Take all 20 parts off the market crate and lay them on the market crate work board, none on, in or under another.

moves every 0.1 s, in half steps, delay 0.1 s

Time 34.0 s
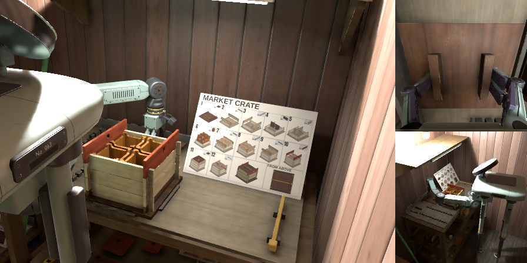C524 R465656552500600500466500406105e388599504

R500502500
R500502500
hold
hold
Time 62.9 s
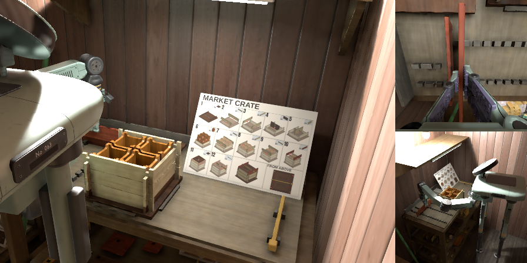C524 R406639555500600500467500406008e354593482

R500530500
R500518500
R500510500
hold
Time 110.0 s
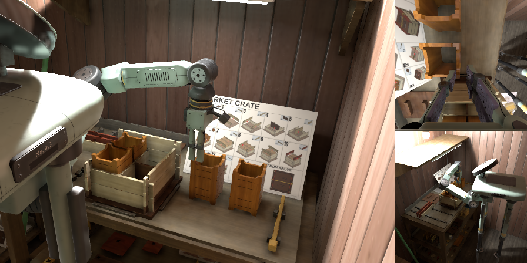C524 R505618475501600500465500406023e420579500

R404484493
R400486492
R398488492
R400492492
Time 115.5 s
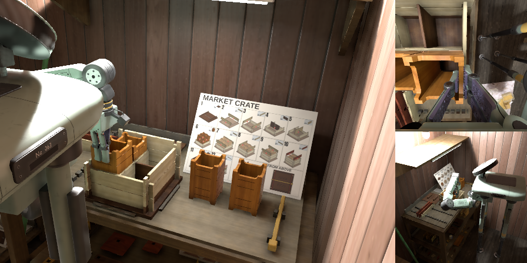C524 R437622471500600500465500406007e352589478

hold
hold
hold
R500494500
R500488500
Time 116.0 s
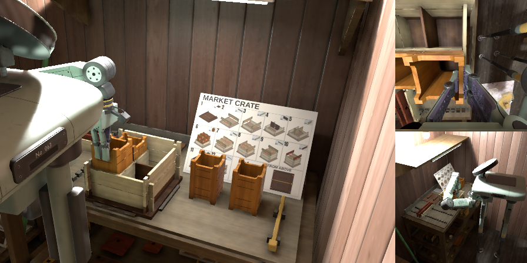C524 R437621471499600500465500406007e352588478

R500480500
R500472500
R500468500
R500468500
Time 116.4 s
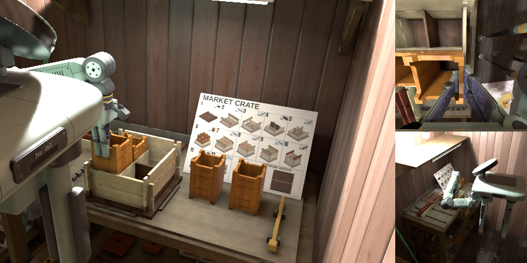C524 R437617471500600500465500406007e353586477

R500468500
R500466500
R498466500
R500466500
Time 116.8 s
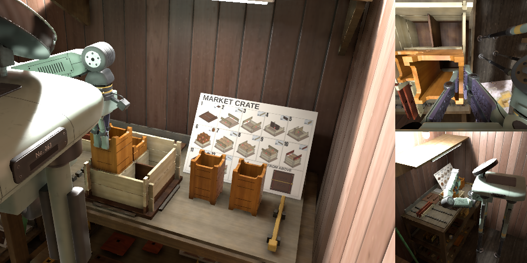C524 R437611471499600500465500406007e354583477

R502468498
R504466498
R511466495
R519464490
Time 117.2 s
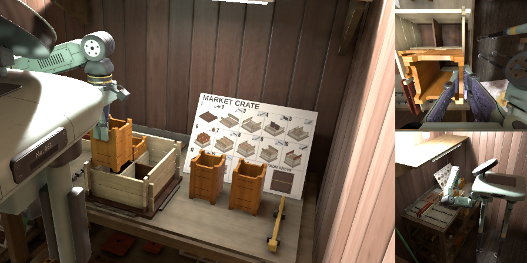C524 R437604471499600500465500406007e356580477

R536468482
R551476476e539452497
R570486470e554448504
R585490466500498498500e581464534
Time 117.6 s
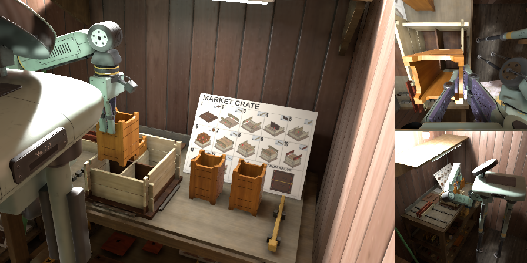C524 R446597467499600500465500406007e366569477

R593494463e606486561
R595498461e623502567
R595500461e632510562
R595500463e635516552
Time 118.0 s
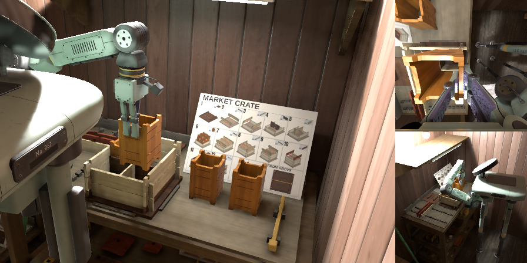C524 R463596460499600500466500406007e384567486

R595500463e634518540
R595502463e623506517
R595506463e618506506
R593510465e609508497
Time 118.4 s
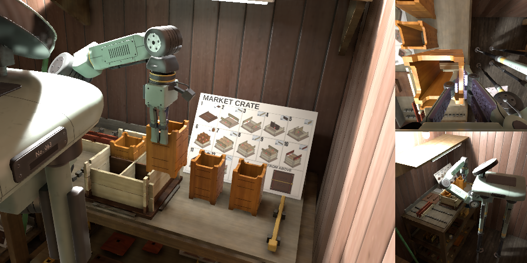C524 R483596452499600500466499406007e412569494

R593518465e611520497
R595524465e604518488
R597530465
R597532467e586508472
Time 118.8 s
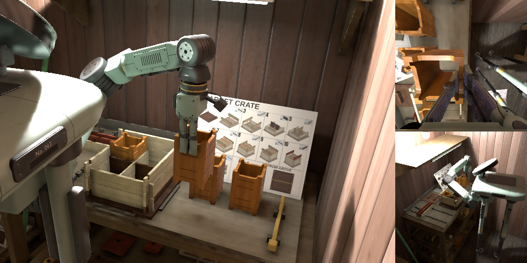C524 R502600445499600500466499406007e435571493

R593530467e593528477
R586532468e589534476
R574540472
R559548479
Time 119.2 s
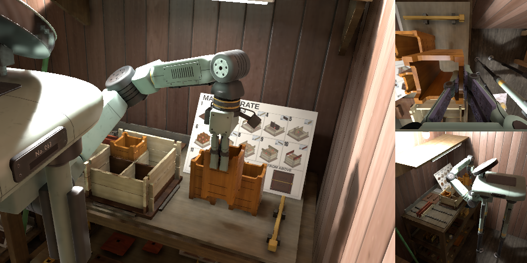C524 R522606438499600500466499406007e454575487

R540554487
R527556493
R514544498
R508530499
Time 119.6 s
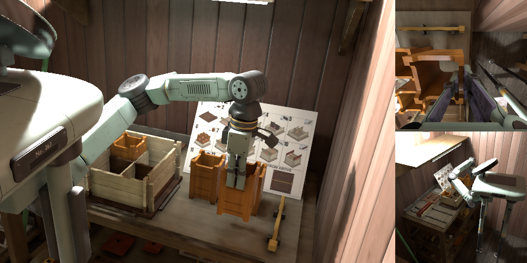C524 R531617434500600500466500406007e461580485

R504512500
hold
hold
R498506502
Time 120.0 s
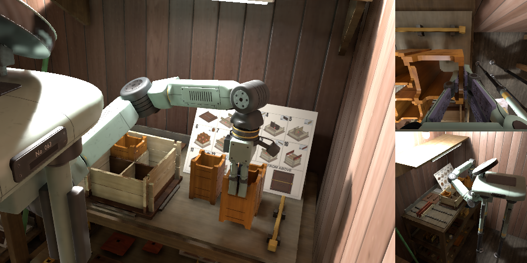C524 R533621434500600500466500406007e462582486

R498516502
R500530500
R500540500
R500540500
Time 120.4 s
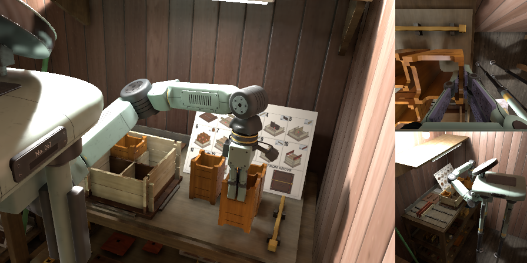C524 R532625434500600500466500406007e462583487

R498532500
R498524498
R500516500
R500510500
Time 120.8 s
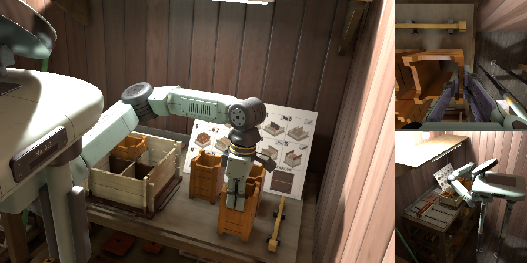C524 R532632434500600500466500406007e462586488

R500506500
hold
hold
hold
R500500500500500500516
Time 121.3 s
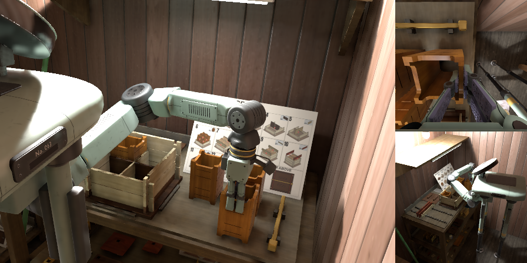C524 R532633434500600500466500406007e462587488

hold
hold
hold
hold
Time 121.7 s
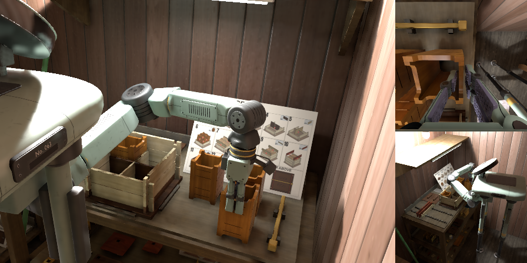C524 R532633434500600500466500406022e462587488

hold
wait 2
R500494500
R500486500
R500472500
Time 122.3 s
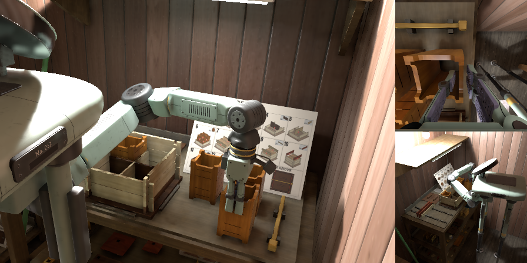C524 R532633434500600500466500406023e462587488

R500460500
R494452503
R485450508
R470456519
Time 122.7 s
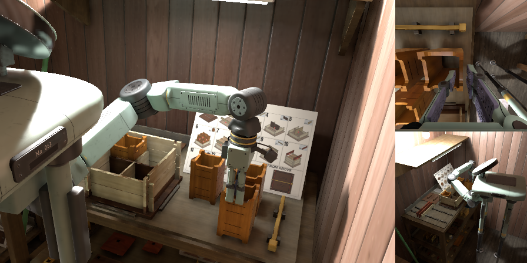C524 R531624434500600500466500406023e461583487

R454464531
R439476543
R426484550e431506540
R419488551
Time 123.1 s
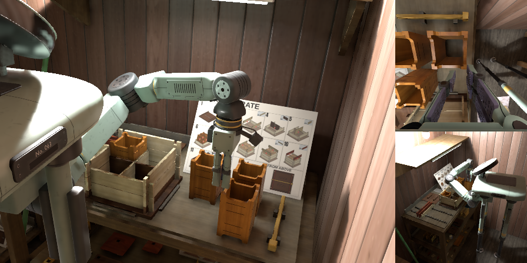C524 R521617441501600500466500406023e452580491

R417490551
R415490554
R417488555
R417490553
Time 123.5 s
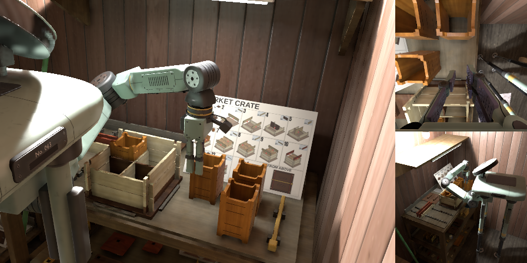C524 R501615454501600500466500406023e430584501

R417492555e405508517
R419494555e396500508
R419494557e397504502
R419498559e392498493
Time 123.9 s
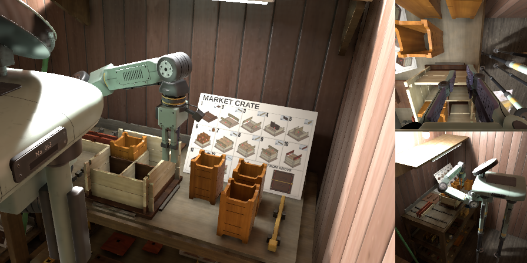C524 R486613463501600500466500406023e414585503

R418500561e389502487
R422500559e392498477
R422502561e389494465
R420500563e396494461
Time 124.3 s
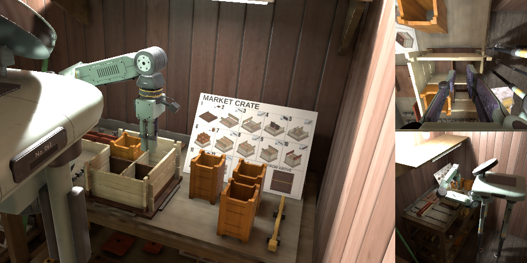C524 R469613476501600500466500406023e392586500

R421500559e406500459
R423502557e414502458
R431506552e425500455
R444512544e440496459
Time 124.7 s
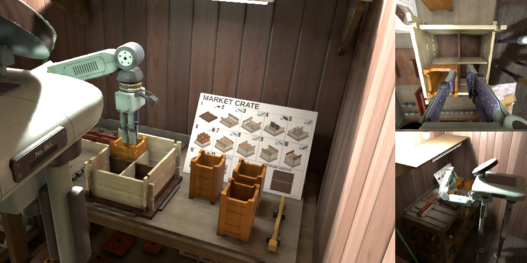C524 R453613488501600499466500406023e371586492

R460518534e459504471
R478520518
R491522509
R498518502
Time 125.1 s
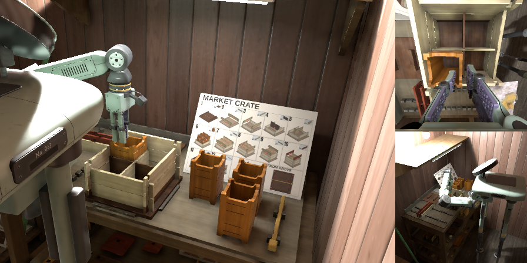C524 R446617494500600500466500406023e361587486

R500512500
R500506500
hold
hold
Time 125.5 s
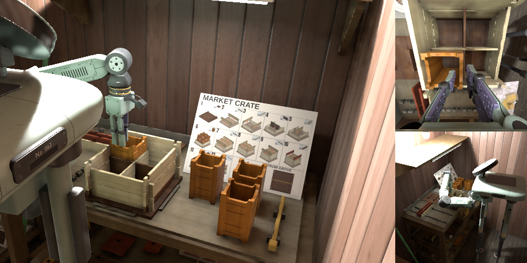C524 R445619494500600500466500406023e361588486

hold
R500504500
R500510500
R500518500
R498524500500500500503
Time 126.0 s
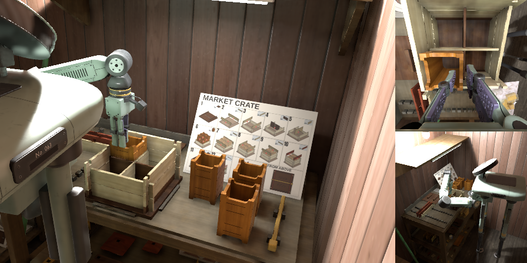C524 R445621494500600500466500406023e361589486

R498526500500500500503
R500526500500500500497
R502526500e495502495
R500524500e491492489
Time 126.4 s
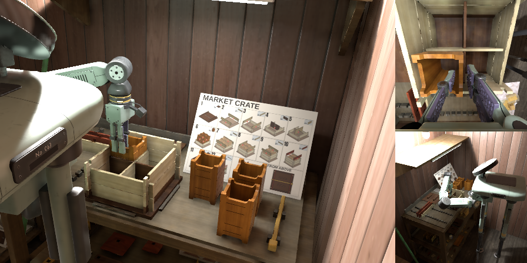C524 R445626494500600500466500406024e360591486

R498518500e489486487
R498512500e491484487
R500508502
hold
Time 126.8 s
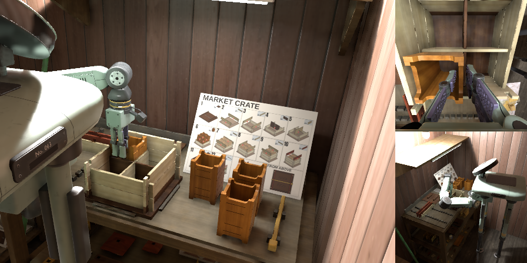C524 R445630494500600500466500406022e358589484

hold
hold
R500500500500500500478
hold
hold
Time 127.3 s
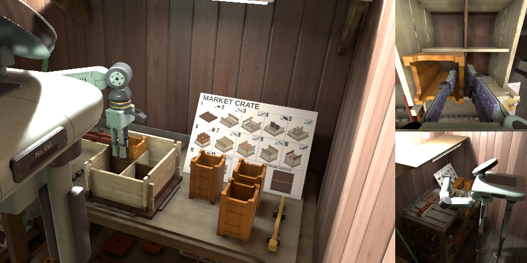C524 R445630494500600500466500406019e358589484

hold
hold
hold
hold
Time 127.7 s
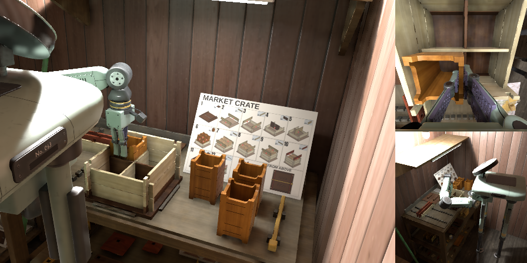C524 R445630494500600500466500406008e358589484

hold
hold
hold
R500498500
R500494500
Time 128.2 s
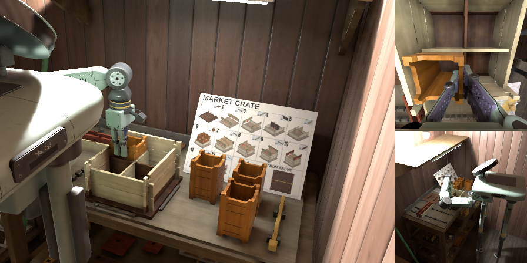C524 R445630494500600500466500406007e358589484

R500490500
R500486500
R500486500
R500484498
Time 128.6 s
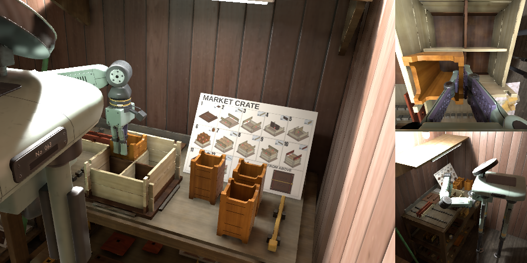C524 R445628494500600500466500406007e358588484

R500482498502500500500
R500480500
R500480500
R500478500
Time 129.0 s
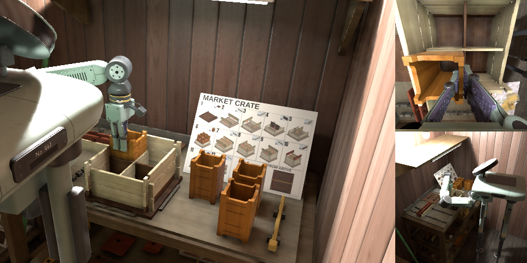C524 R445625494500600500466500406007e359586483

R500482500
R500488500
hold
R502496500
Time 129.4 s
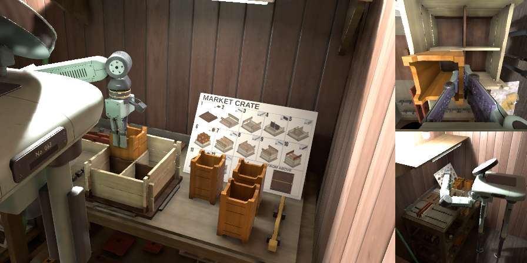C524 R445621494500600500466500406007e359585483

hold
R500498500
hold
R500494500
R500488500
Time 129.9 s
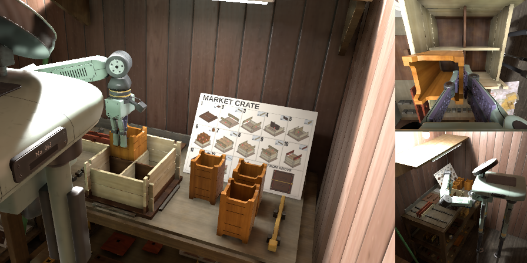C524 R445621494500600500466500406007e359585483

R500480500
R500474500
R500470500
R500468500
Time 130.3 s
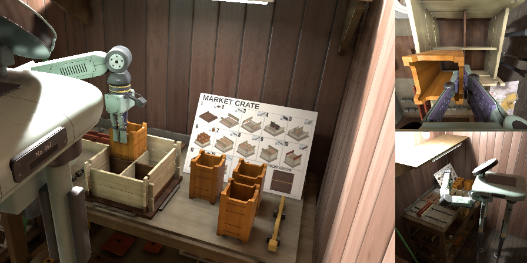C524 R445617494500600500466500406007e360583483

R500468500
R500466498
R500468498
R500466500
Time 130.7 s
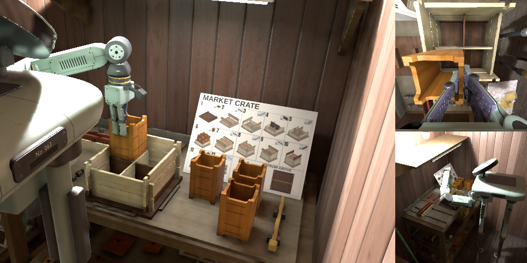C524 R445610494500600500466500406007e361580482

R500466500
R501466494
R506468487
R511470477
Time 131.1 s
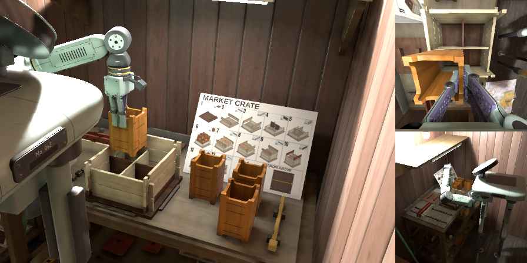C524 R445603493500600500466500406007e363577481

R519472462
R526476447
R538482432
R548488421e543480513
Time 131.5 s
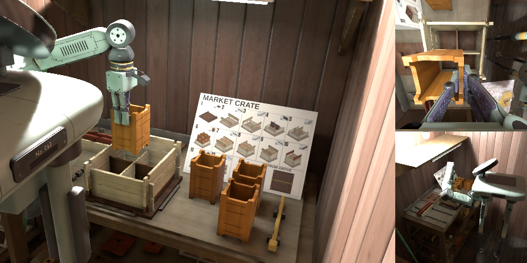C524 R451598482500600501466500406007e368570480

R554492416e559494533
R556494420e570496538
R563496423e587498545
R569498430e601502546
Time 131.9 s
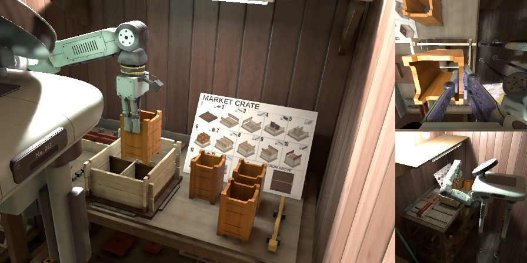C524 R461596467499600501466500406007e378569485

R579500441e612502541
R586502450e625508537
R588504452e622508524
R586506456e611506511
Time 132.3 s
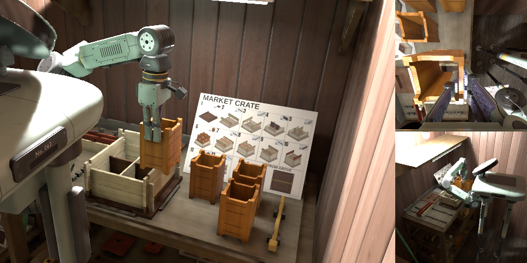C524 R478597455499600500466500406007e401569493

R579514461e598508506
R574522467e594522507
R563536475e579532509
R548546482e555530509
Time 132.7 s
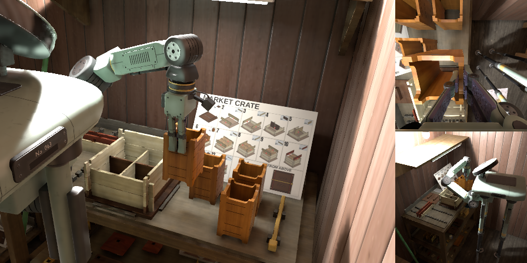C524 R494600447499600500466500406007e424571495

R531554490
R516560498
R508564501
R504560500
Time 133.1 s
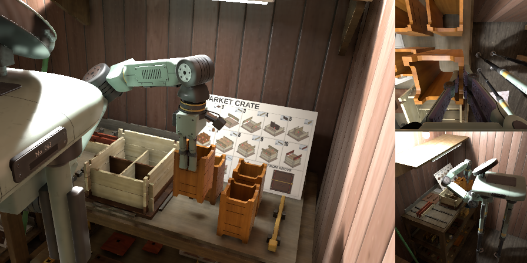C524 R501612445500600500466500406007e432576497

R500544500
R498528502
R500512502
hold
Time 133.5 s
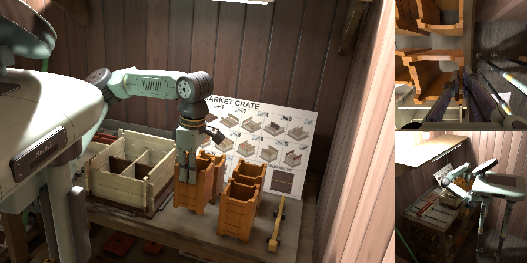C524 R501621446500600500466500406007e432580499

hold
hold
R498506500
R498516498
R500528498
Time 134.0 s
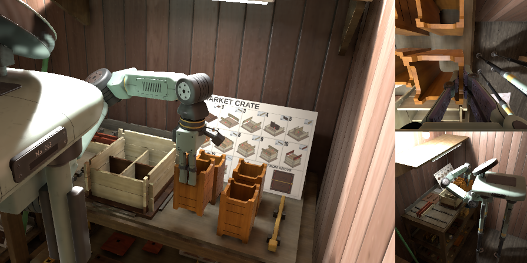C524 R501622446500600500466500406007e432581499

R500536498
R500538500
R500534502
R500524500
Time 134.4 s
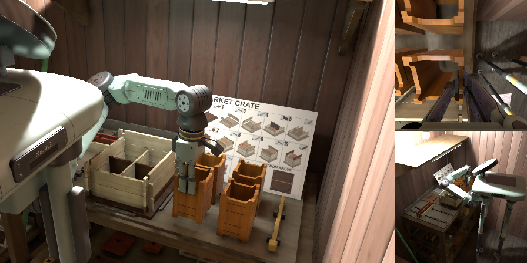C524 R501630445500600500466500406007e432583500

R500516500
R500510500
R500506500
hold
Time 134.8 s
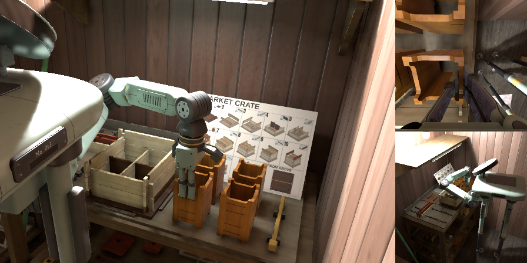C524 R501633445500600500466500406007e432585501

hold
hold
R500500500500502500516
hold
hold
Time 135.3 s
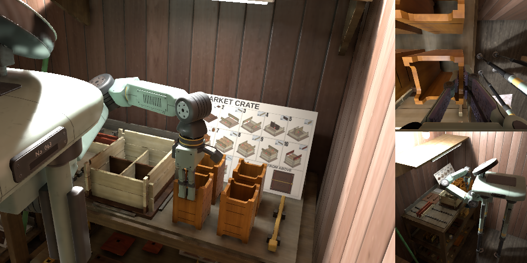C524 R501633445500600500465500406010e432585501

hold
hold
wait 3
R500494500
R500486500
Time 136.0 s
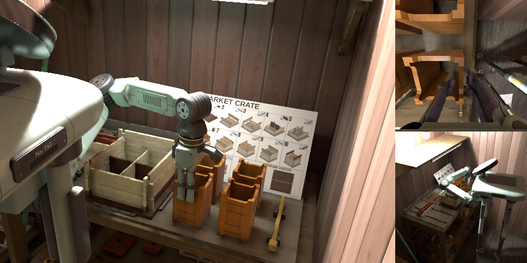C524 R501633445500600500465500406023e432585501

R500472500
R498462500
R496454504
R491450511
